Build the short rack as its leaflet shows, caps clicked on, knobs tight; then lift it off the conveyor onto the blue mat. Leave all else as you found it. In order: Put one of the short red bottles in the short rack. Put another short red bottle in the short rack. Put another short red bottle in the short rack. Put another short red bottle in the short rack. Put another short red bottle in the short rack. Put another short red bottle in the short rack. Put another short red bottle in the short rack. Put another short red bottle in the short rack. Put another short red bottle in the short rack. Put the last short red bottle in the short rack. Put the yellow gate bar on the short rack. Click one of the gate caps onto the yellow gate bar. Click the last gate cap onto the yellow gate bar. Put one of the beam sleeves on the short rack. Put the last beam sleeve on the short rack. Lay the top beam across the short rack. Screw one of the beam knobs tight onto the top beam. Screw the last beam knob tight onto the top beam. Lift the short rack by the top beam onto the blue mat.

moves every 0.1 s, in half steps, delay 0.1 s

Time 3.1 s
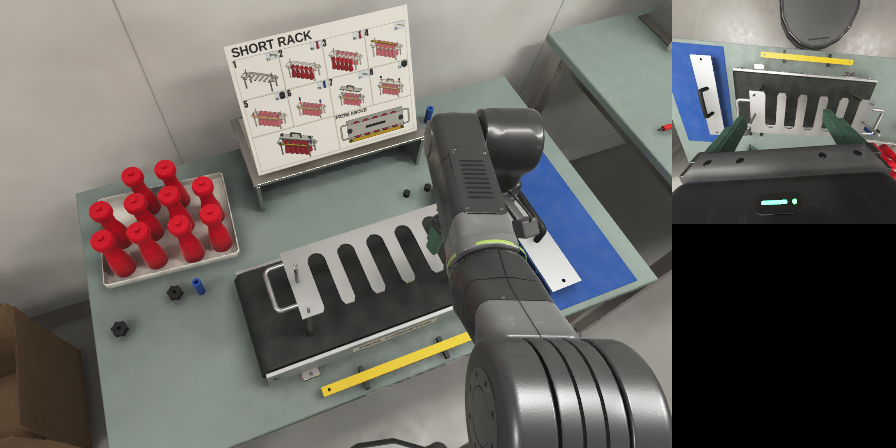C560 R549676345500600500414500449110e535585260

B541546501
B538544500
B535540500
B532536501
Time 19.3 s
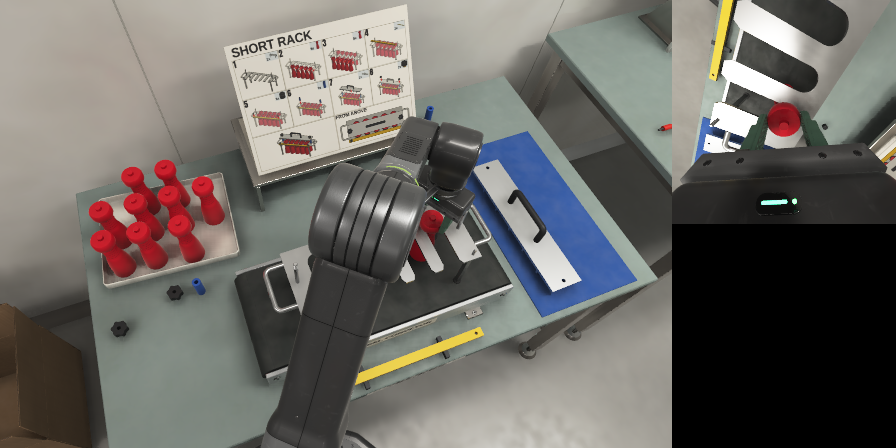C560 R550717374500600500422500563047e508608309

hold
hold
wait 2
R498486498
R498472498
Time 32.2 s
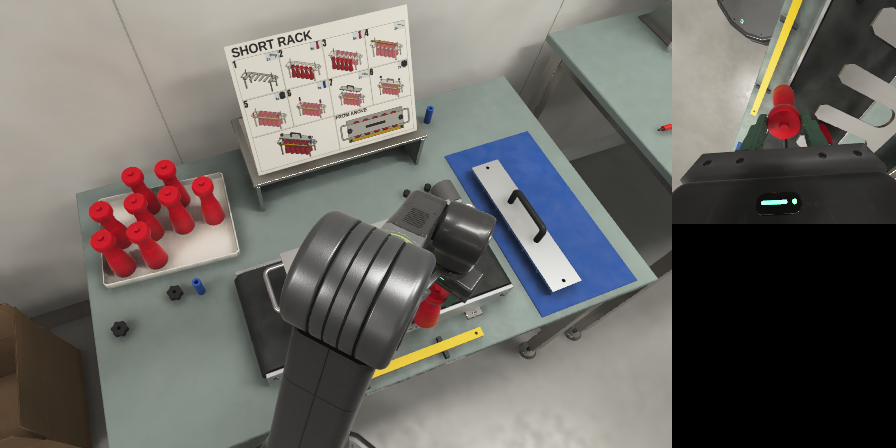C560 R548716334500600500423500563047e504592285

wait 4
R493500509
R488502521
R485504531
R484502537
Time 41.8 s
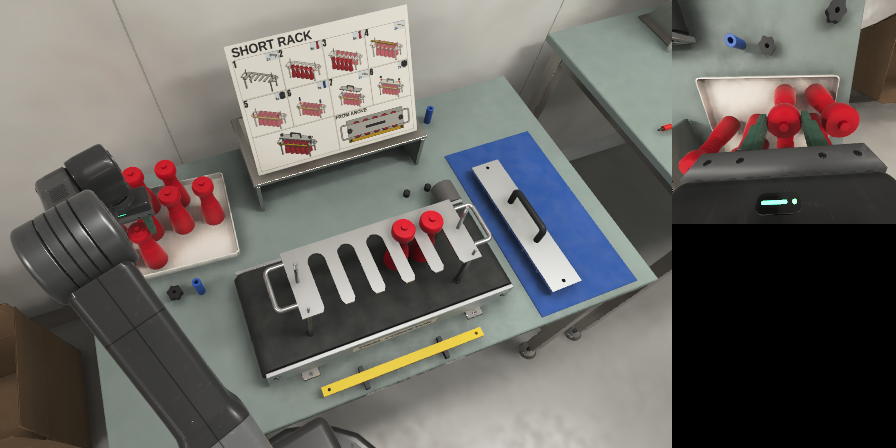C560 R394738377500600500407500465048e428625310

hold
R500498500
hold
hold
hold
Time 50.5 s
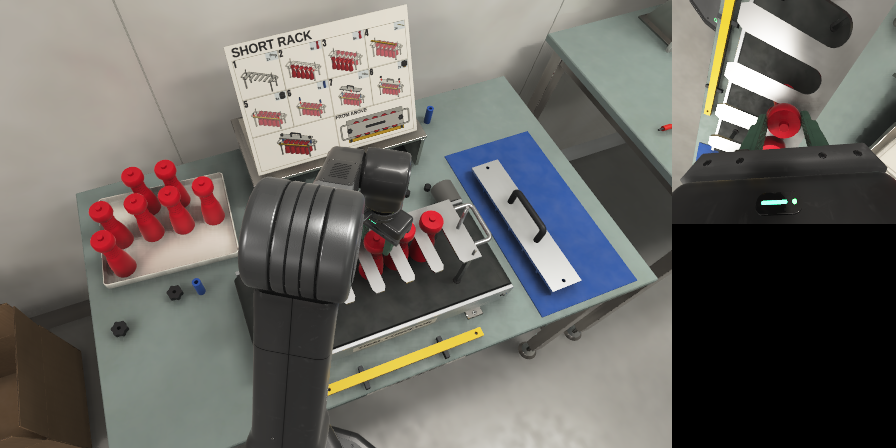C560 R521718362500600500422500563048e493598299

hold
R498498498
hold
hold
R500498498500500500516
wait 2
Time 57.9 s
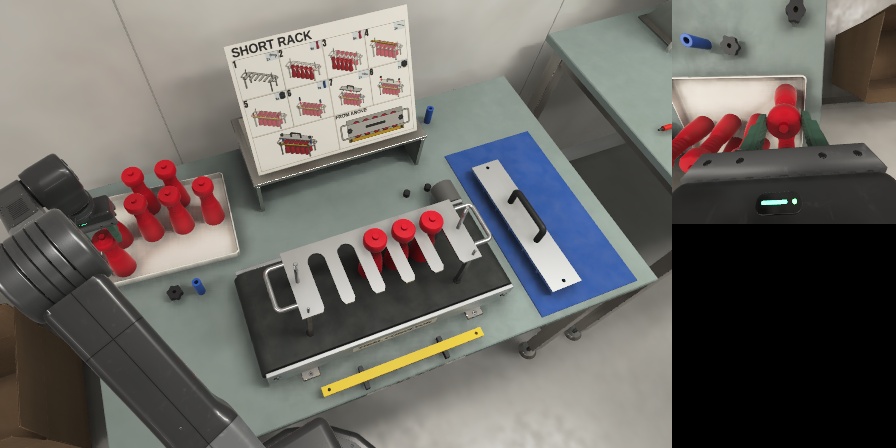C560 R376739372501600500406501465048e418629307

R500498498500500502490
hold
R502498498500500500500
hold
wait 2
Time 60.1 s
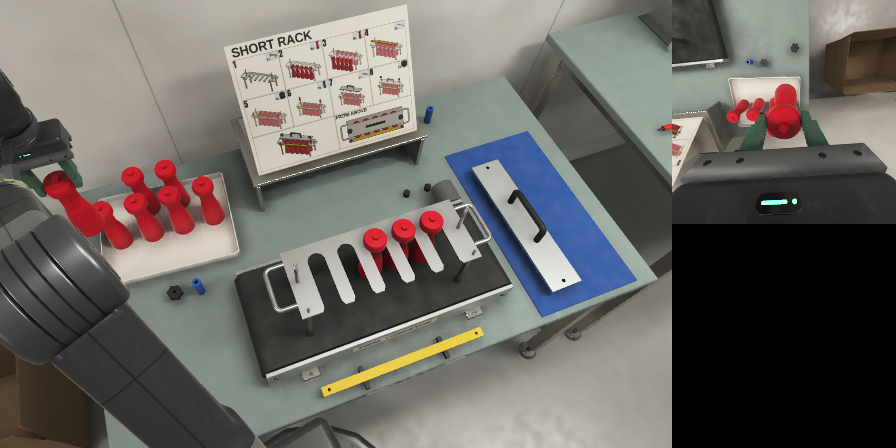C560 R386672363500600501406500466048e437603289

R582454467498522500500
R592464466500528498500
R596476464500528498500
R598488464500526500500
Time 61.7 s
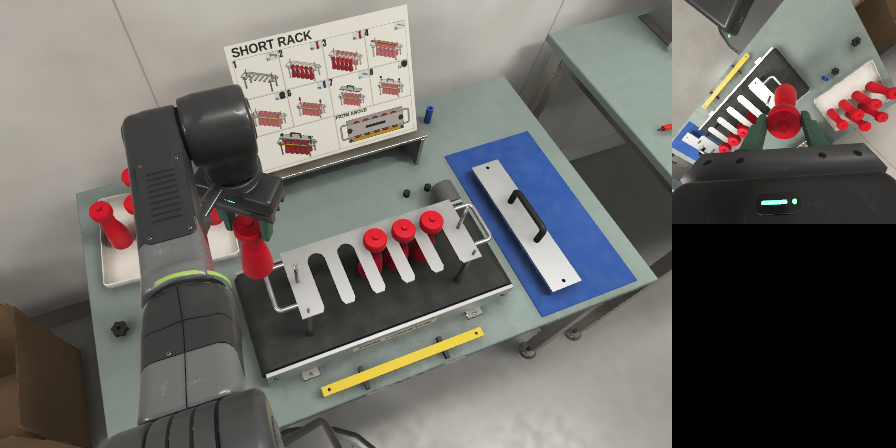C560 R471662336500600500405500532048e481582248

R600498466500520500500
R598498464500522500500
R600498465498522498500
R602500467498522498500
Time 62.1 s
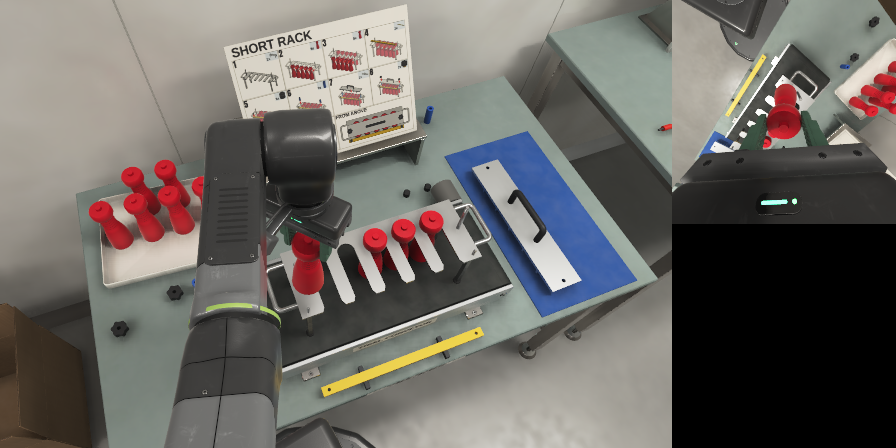C560 R493662329499600501412499547048e483582240

R598508470500524498500
R589520473500526498500
R575544476498518498500
R560566482498508498500
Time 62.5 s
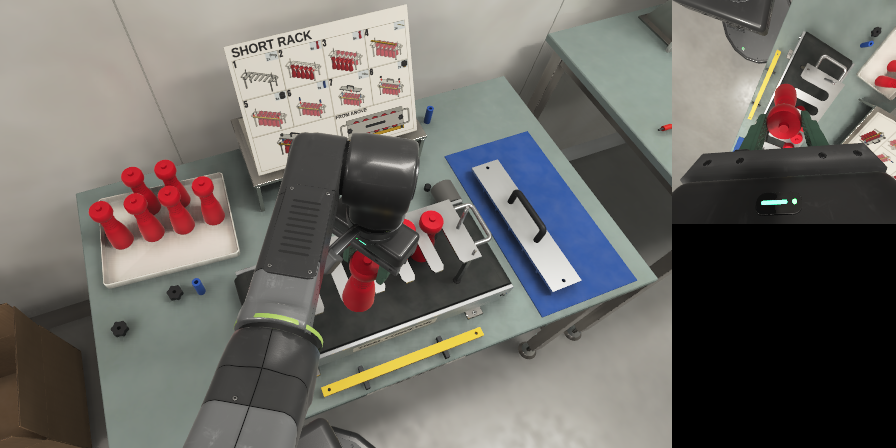C560 R514665322499600500421499562048e482582239

R537588494
R516602504
R503606508
R501602506
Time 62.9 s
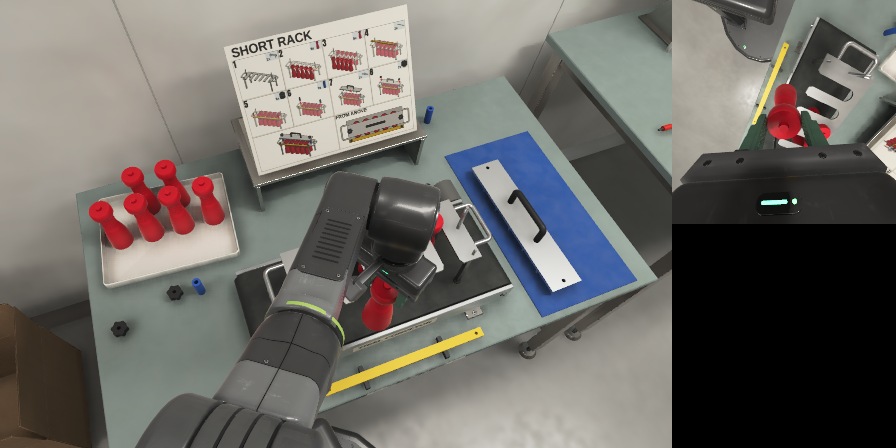C560 R521685321500600499423500563048e483582248

R501592506
R499580508
R497568508
R498558504
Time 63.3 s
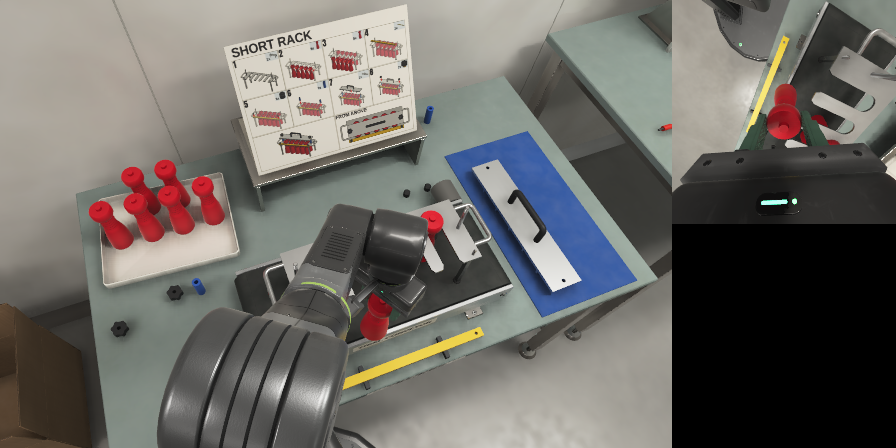C560 R521705323500600499422500563048e487584262

R498546502
R498536500
R498526498
R496518498
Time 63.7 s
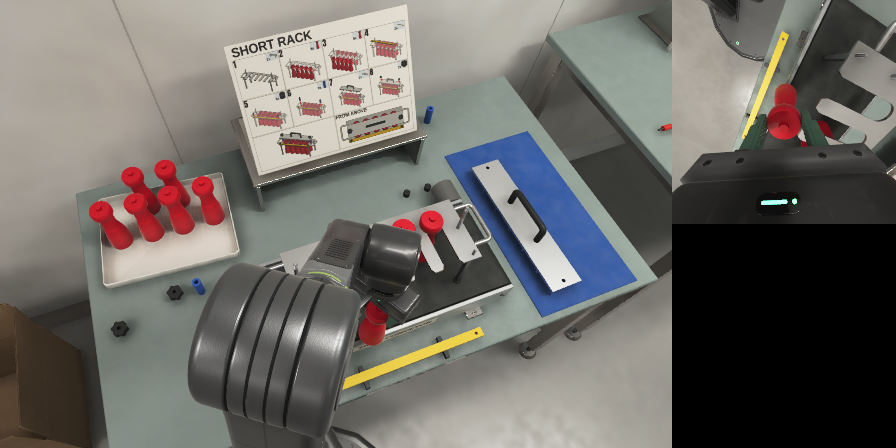C560 R521715324500600500422500563048e490586271

R496510498
hold
hold
hold
hold
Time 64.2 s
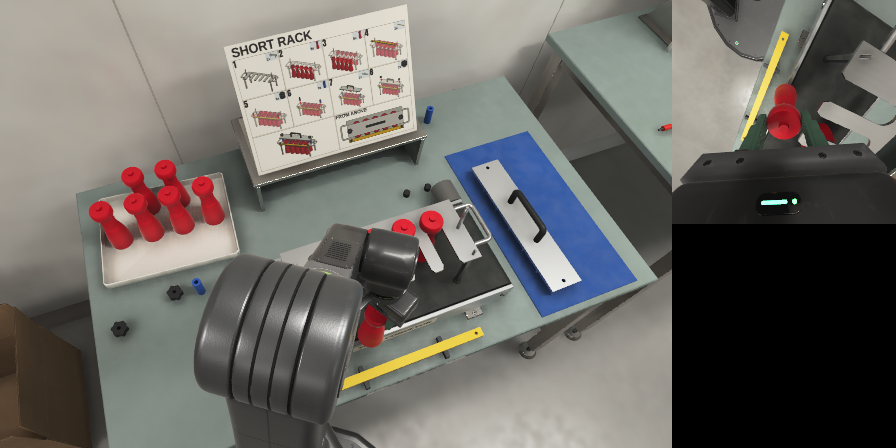C560 R521717323500600500422500563048e490586273

hold
R496498502
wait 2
R498500498
hold
R498500500
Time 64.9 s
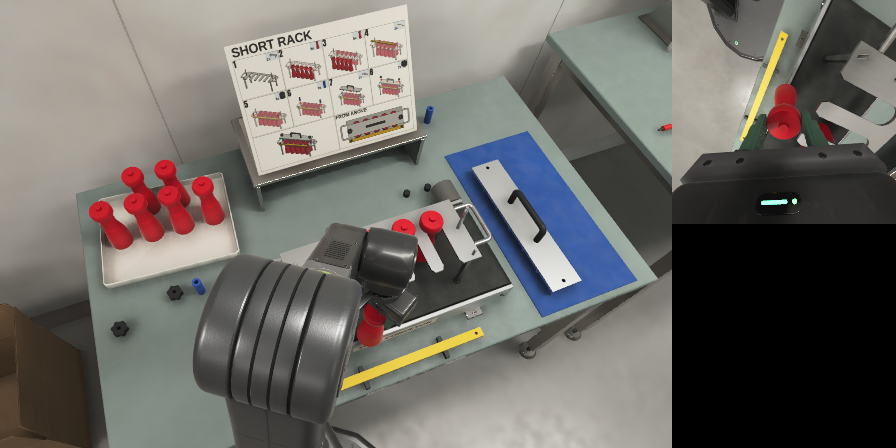C560 R520716324500600500422500563048e490586273

R491502507
R484506514
R481504524
R482502534
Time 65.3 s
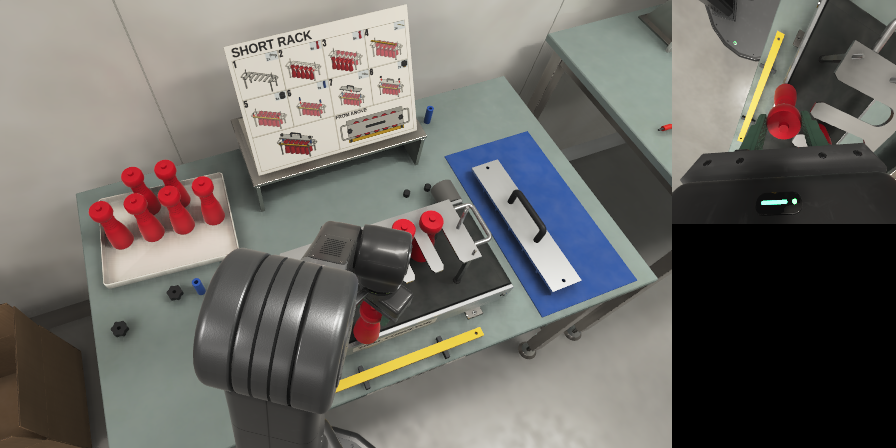C560 R518717326500600500422500563048e490587275

R482500538
R482498538
R484498538
R484500540502500500500
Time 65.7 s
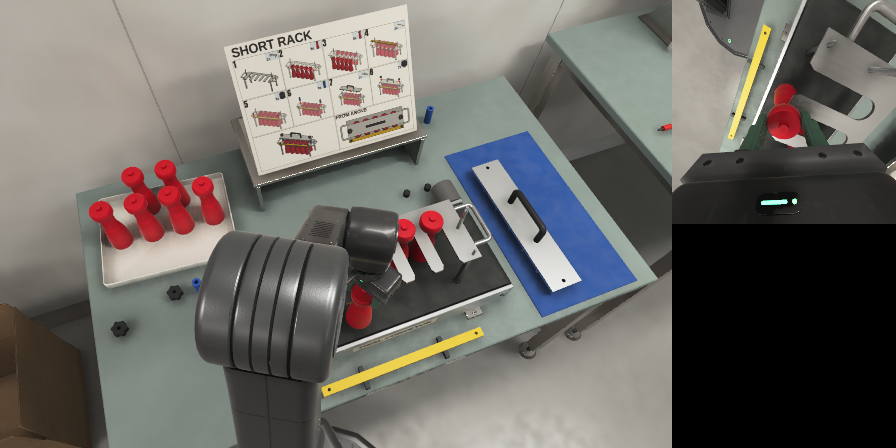C560 R515717334501600499422501563048e489588280

R481500546
R481498544
R481498542
R482498540
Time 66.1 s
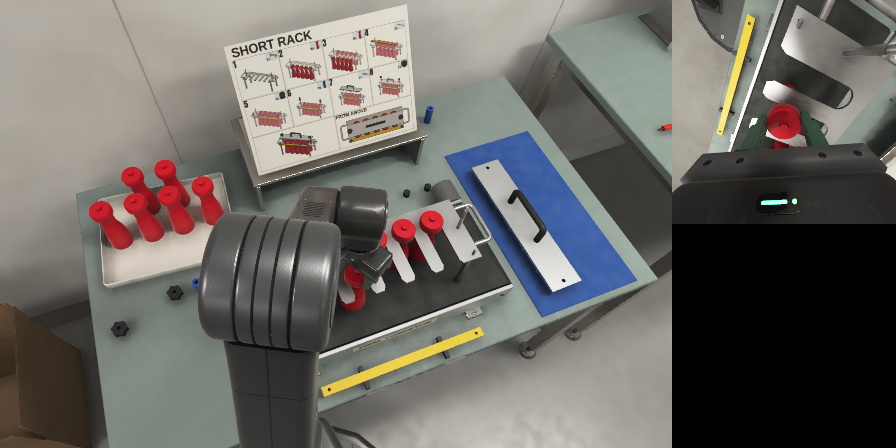C560 R511717344500600500422500563048e487590285

R482500540
R482502538
R484502535
R487500527
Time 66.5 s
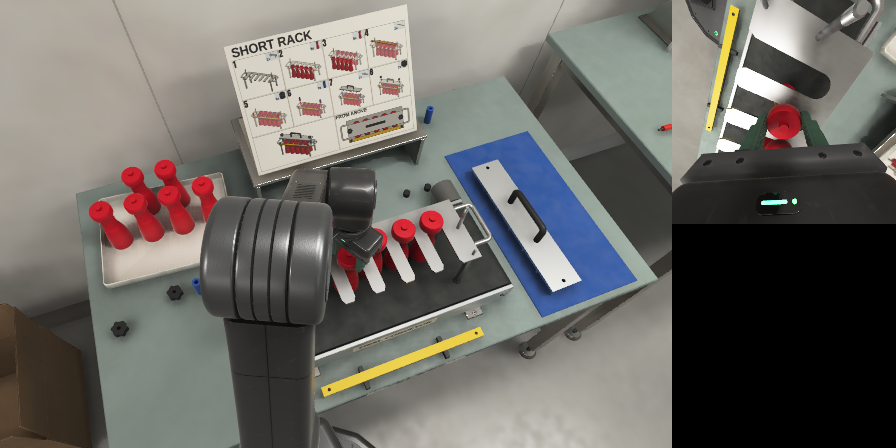C560 R507718353501600500422500563048e486593291

R490502517
R495504508
hold
hold
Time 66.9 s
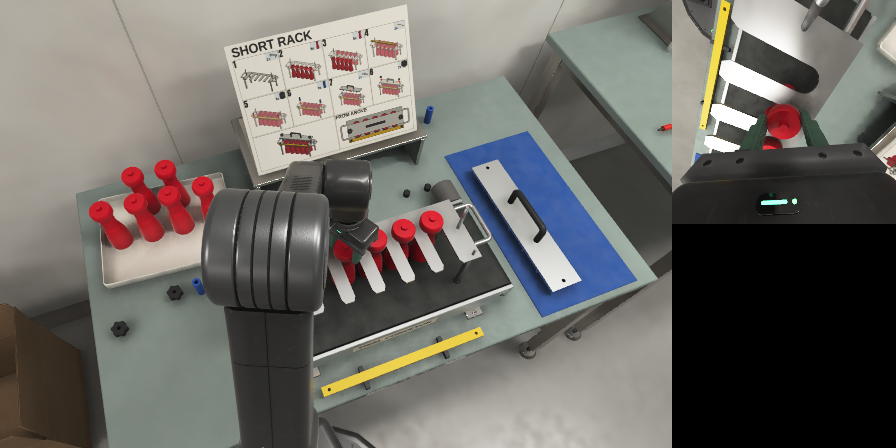C560 R506719357501600500422500563048e485595294

R496500498
hold
R496500498500500500516
hold
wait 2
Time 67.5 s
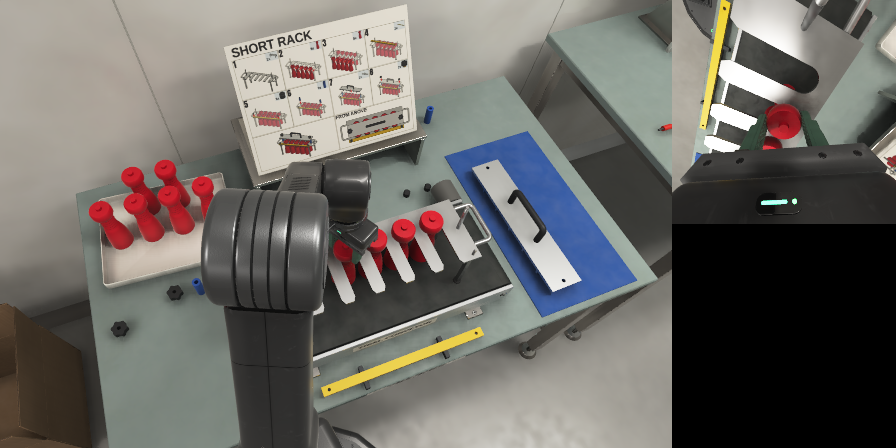C560 R506719357501600500422501563051e485595295

hold
hold
hold
hold
hold
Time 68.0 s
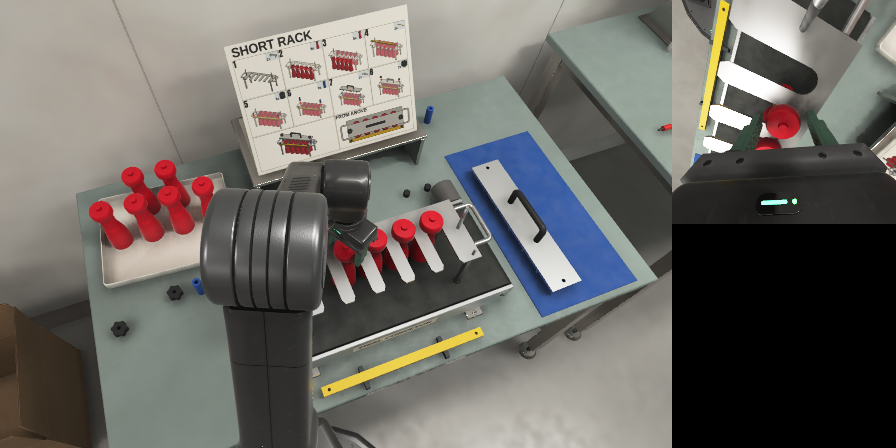C560 R506719357500600500422500563064e485595295

hold
R500498496
hold
R500498498
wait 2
R498486498
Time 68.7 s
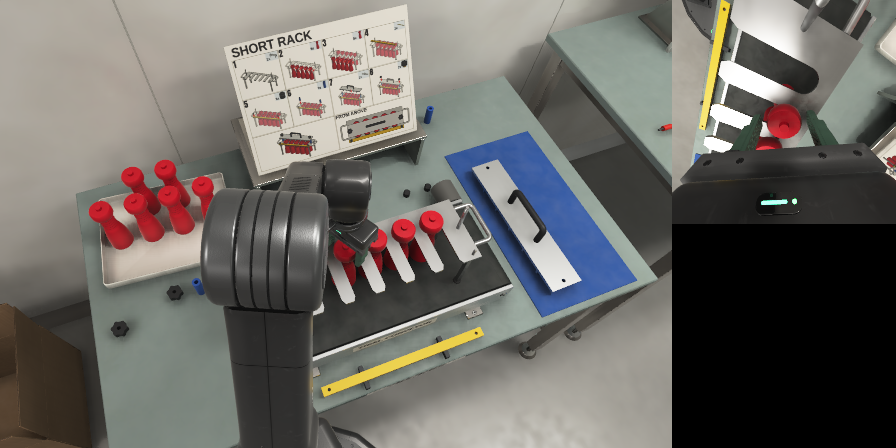C560 R506719357500600500422500563064e485595295

R498472496
R498452496
R496436498
R488418503
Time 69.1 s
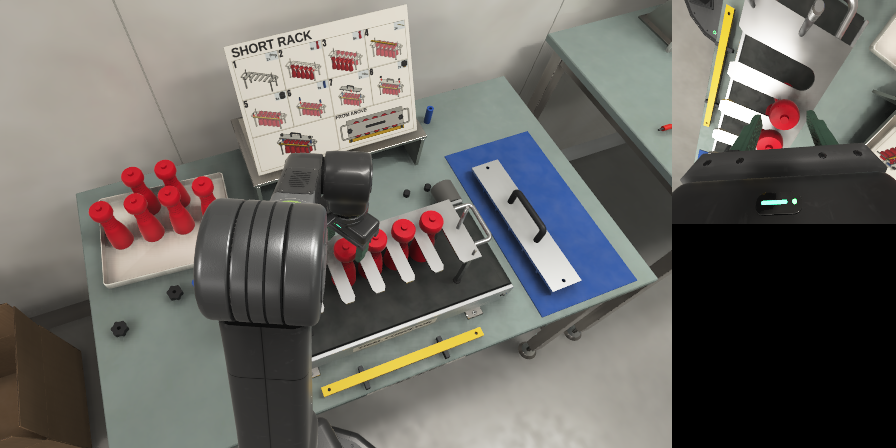C560 R506711357500600500422500563064e485593291

R477412510
R462426520500494500500
R450448531500486500500
R444470538500476500500
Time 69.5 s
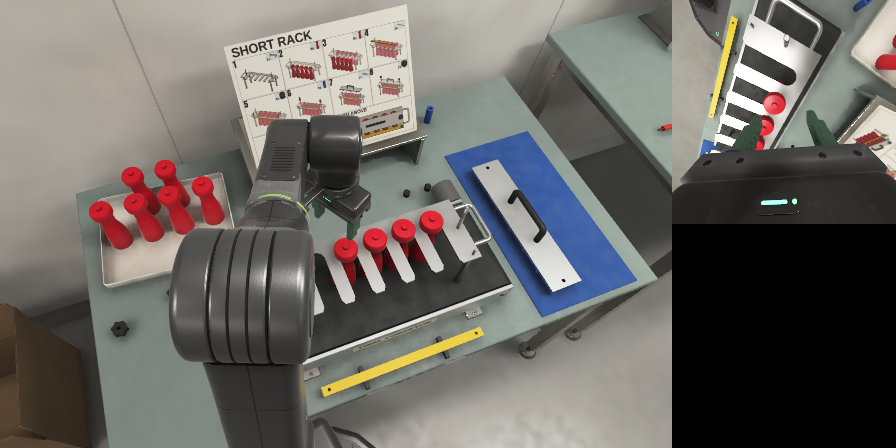C560 R500694360501600500420500561064e483589282

R439486540500468500500
R429498547500466502500
R418502554500466502500
R409504557500468500500
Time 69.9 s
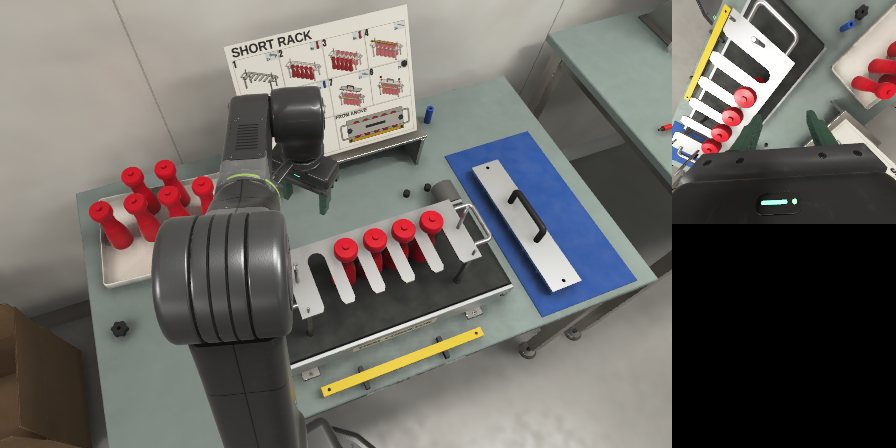C560 R485692370500600500409500540064e478591287

R407506556500468500500
R412506555500466500500
R416506553502466502500
R414506551502468502500
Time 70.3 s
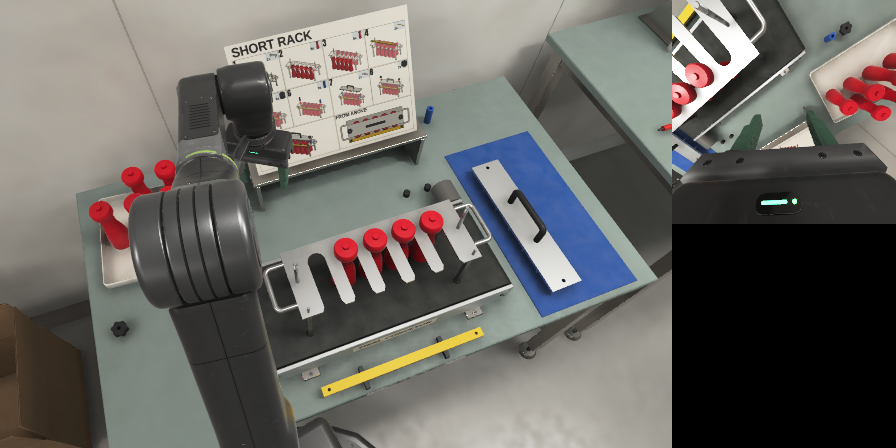C560 R465693383501600500401501516064e470597297

R410506553500468500500
R412508551500466500500
R420510550502466502500
R435514541502466502500
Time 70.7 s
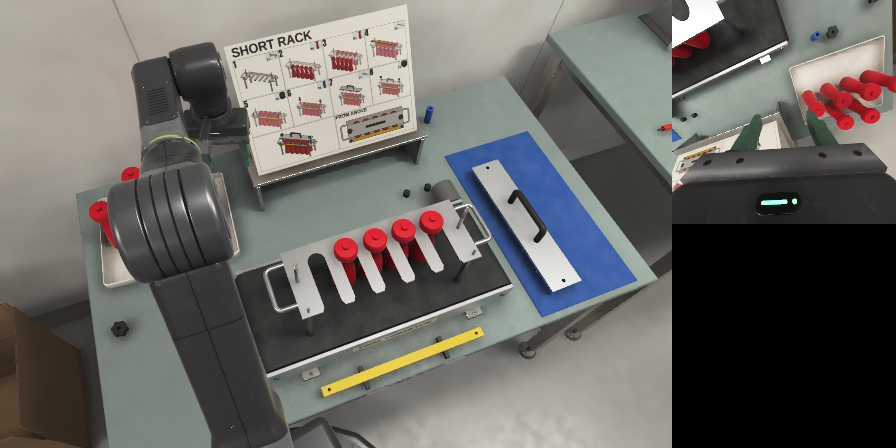C560 R446695394501600500400501490064e460605307

R444520534500468500500
R448530531500472500500
R450540531502478500500
R453560529502488500500
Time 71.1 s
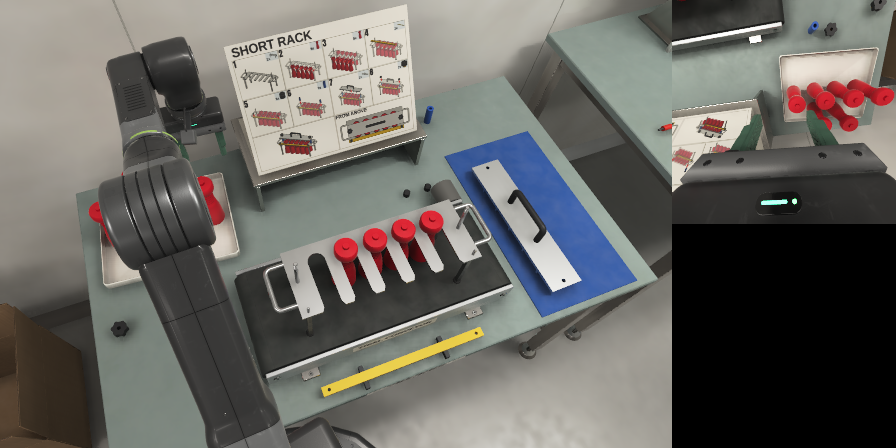C560 R433701402501600499405500468064e453614315

R455578525
R470586517
R485584506
R494574499
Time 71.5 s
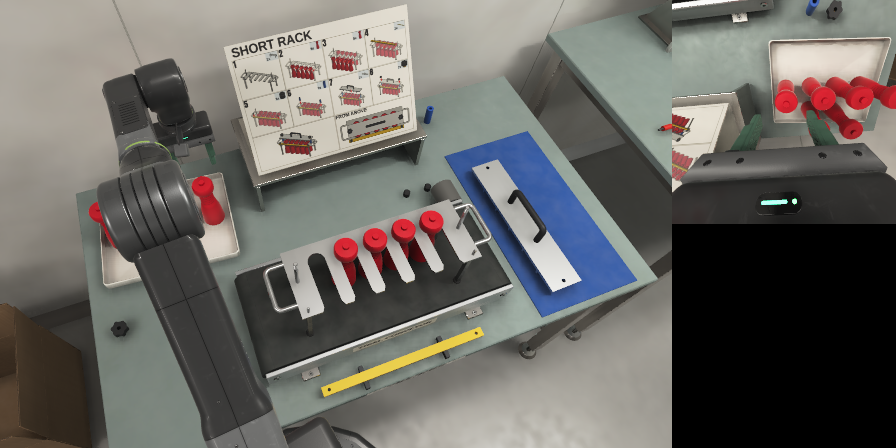C560 R425718408501600500406501465064e446626323

R498560498
R500546498
R498536498
R498530500
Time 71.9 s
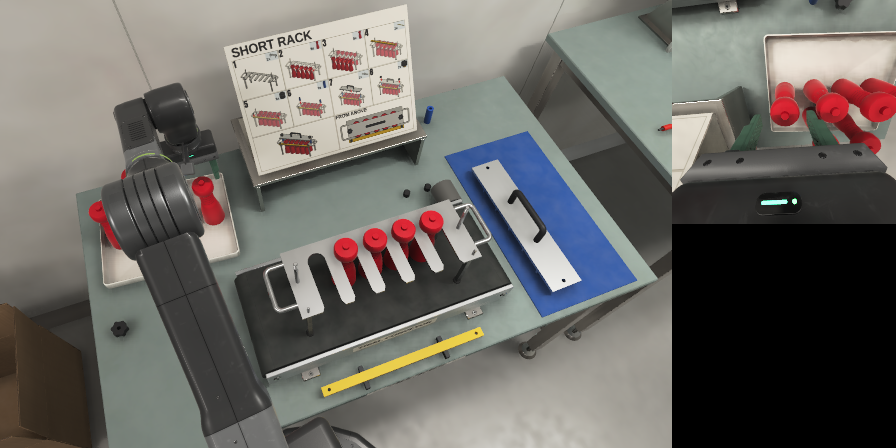C560 R424731408501600500406501465064e444631326

R498528500
R500520500
R500514500
R500508500
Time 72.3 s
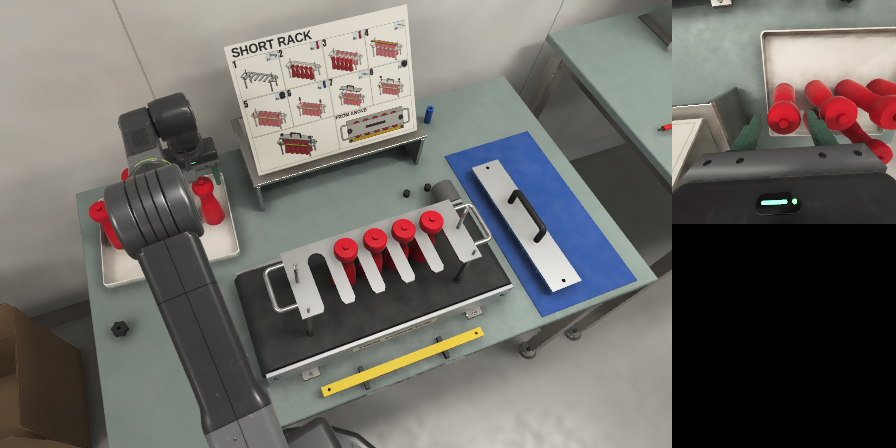C560 R424737408501600500406501465064e443634328

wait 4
R500498498500500500460
R500498498500500500460
R500498498500500500460
hold
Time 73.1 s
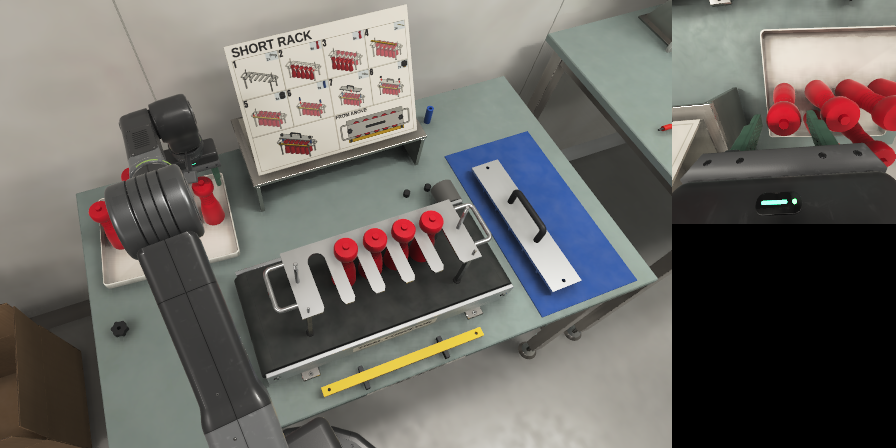C560 R424738408501600500406501465064e443635328

R502498498500500500460
R502498498500500500490
R500498498500500500490
R500498498500500500490
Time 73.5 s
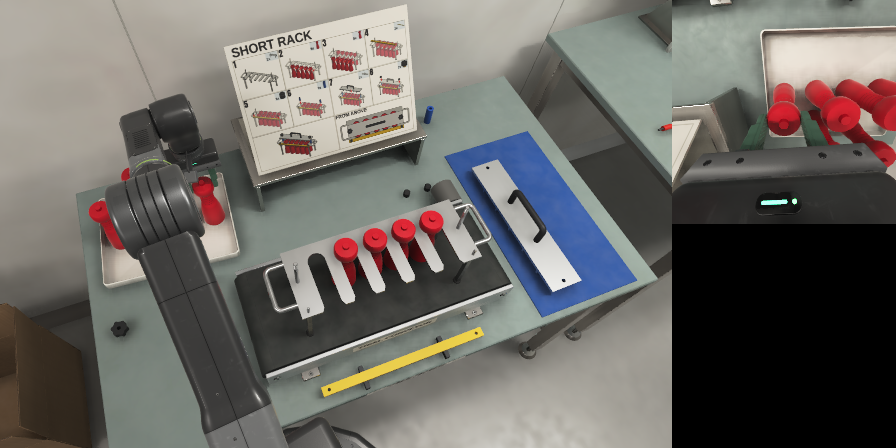C560 R424738408501600500406500465047e443635328

hold
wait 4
R500486496
R501472494
R501454494
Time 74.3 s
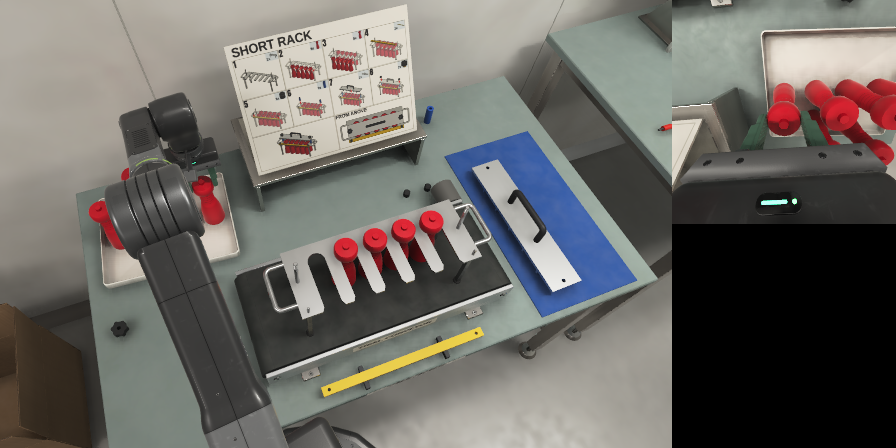C560 R424736408500600500406500465047e443635328

R503438492
R505418490
R505404488
R503398488
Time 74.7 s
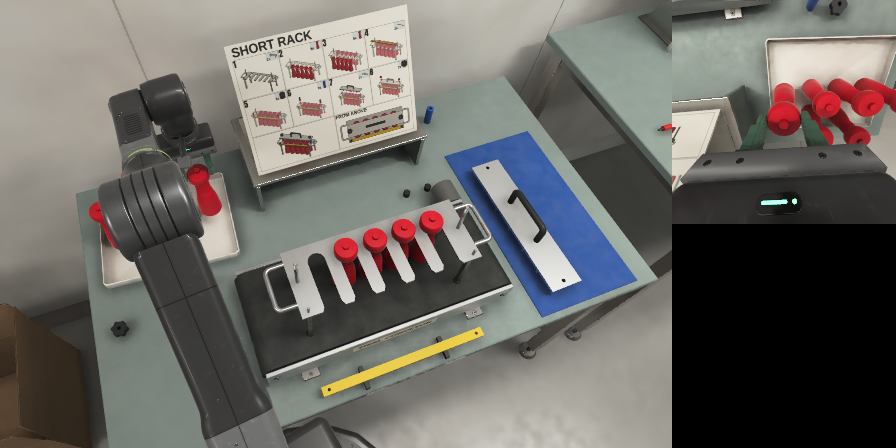C560 R425721406500600500406500465047e445628324

R501400490
R505402492
R509402491
R512400481
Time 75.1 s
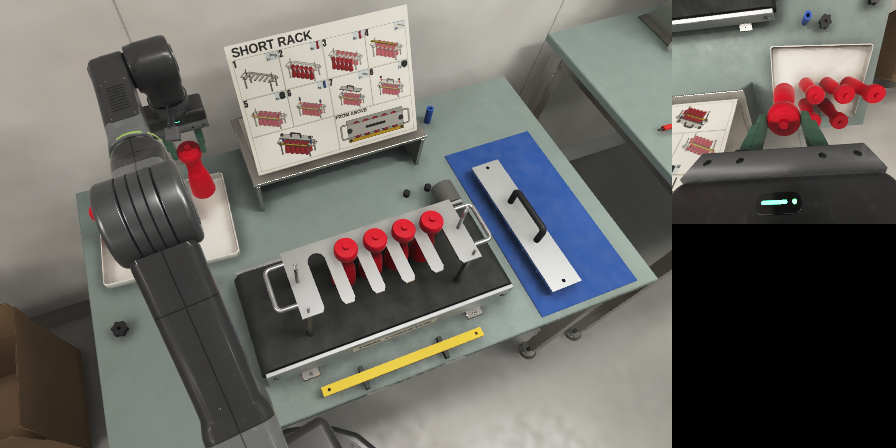C560 R426699405501600500406500465047e448619318

R513398473
R520402466
R530412461
R539424452500504500500
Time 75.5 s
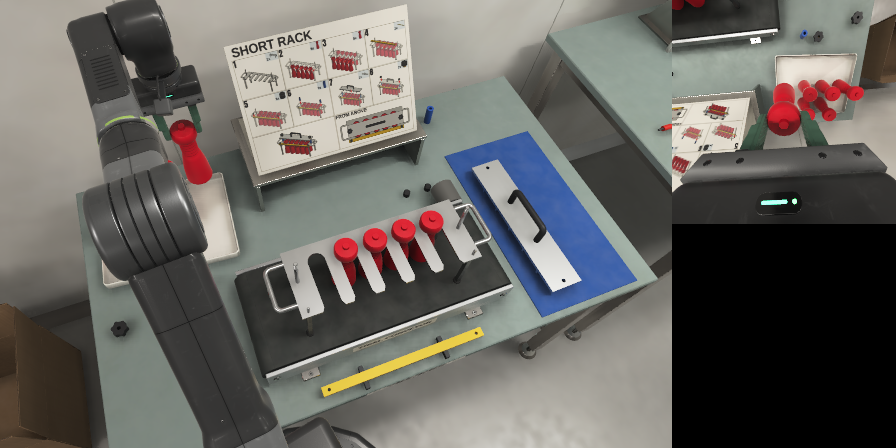C560 R430678399500600500406500465047e452611311

R542436444500512500500
R547446437500522500500
R551458433500530500500
R556470432498532500500
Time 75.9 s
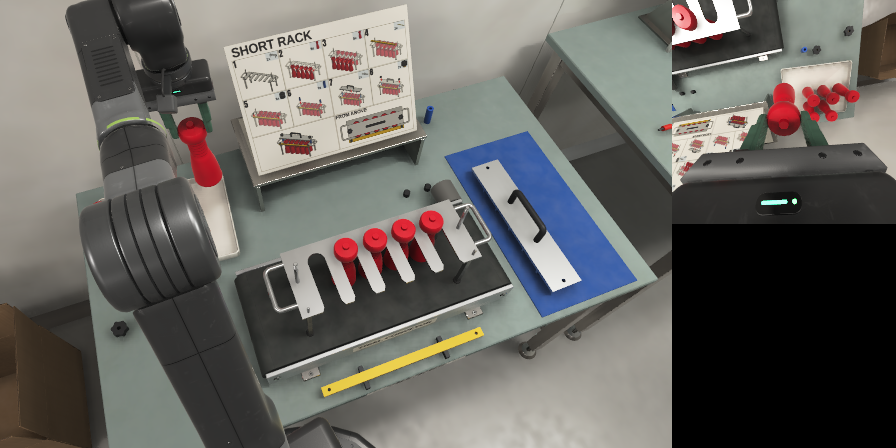C560 R440665387500600501403500477047e459600298

R558482430498532500500
R562492424500530500500
R565498418500526500500
R569498417500526500500
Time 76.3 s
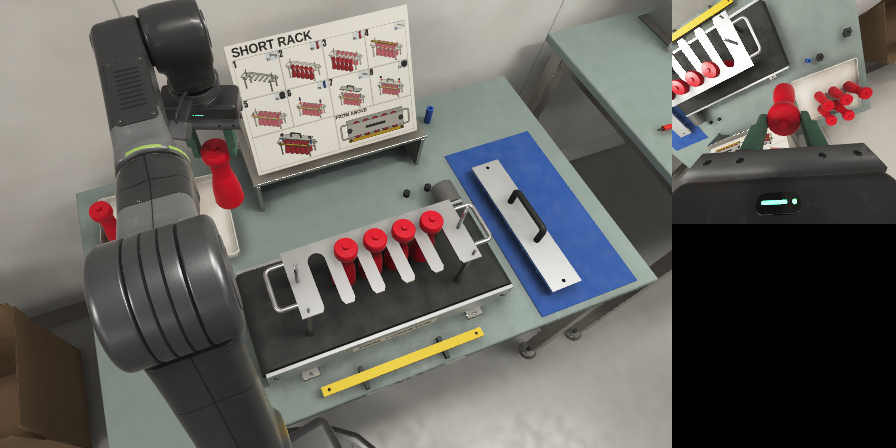C560 R453662371500600500400500500047e468590283

R571498419500526500500
R573498419498526498500
R571500419498526498500
R571498421500526500500
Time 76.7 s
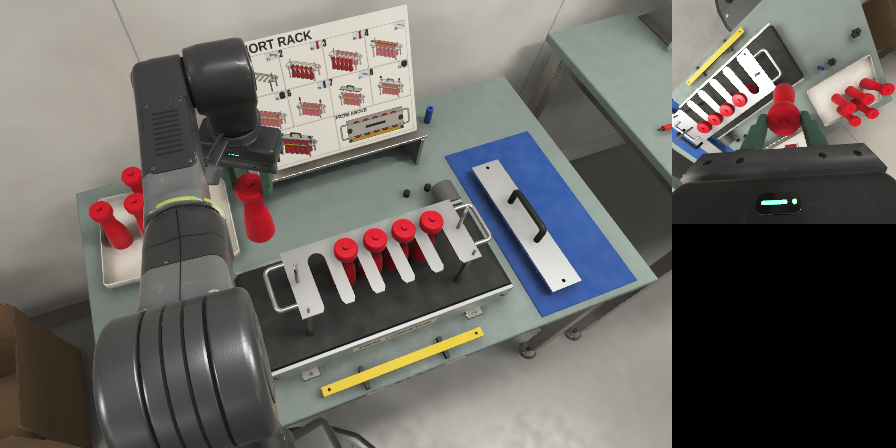C560 R469662354500600500402500520047e476584266

R571494423500526500500
R568496425498526500500
R566498425498526498500
R564500424498526498500
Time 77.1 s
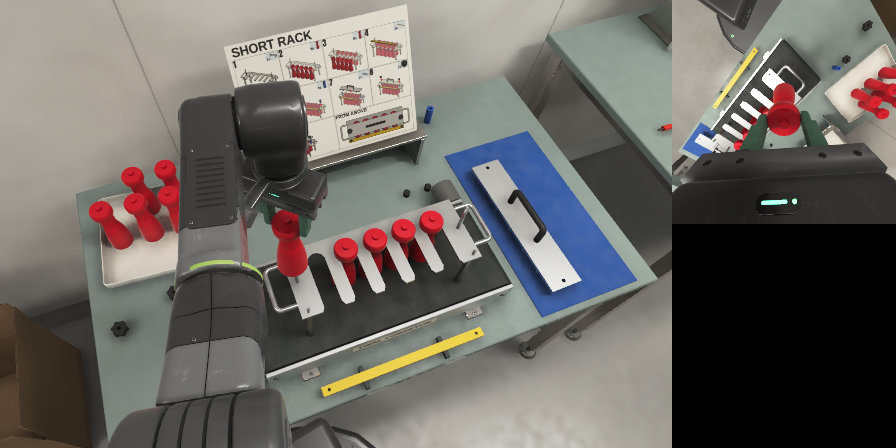C560 R484662337499600500408499539047e481582249

R564500424500528498500
R559506434500530500500
R552516443498530500500
R547540455498520498500
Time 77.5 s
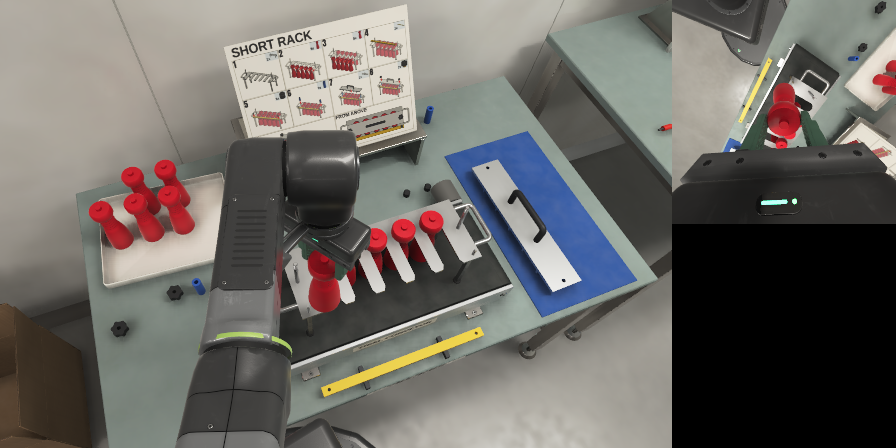C560 R498663322499600501419499558047e483582235

R542566466
R524586482
R506598499
R499604510500500500500
